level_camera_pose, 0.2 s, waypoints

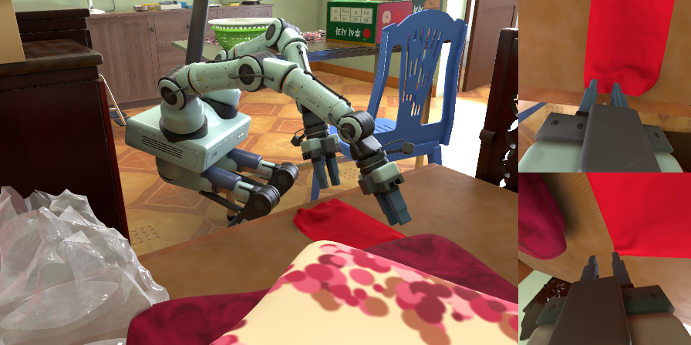R 296 497 892, 40 84 -36, -27 48 83, 28. L 173 503 1105, 21 90 -38, -87 0 -49, 28. Camera 574, -1 39 92, 100 3 0
R574624473540584464473548583028 L543626526521590462413500451028

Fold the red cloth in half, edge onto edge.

R568625468537585463440552560028 L537627522521589460412500453028
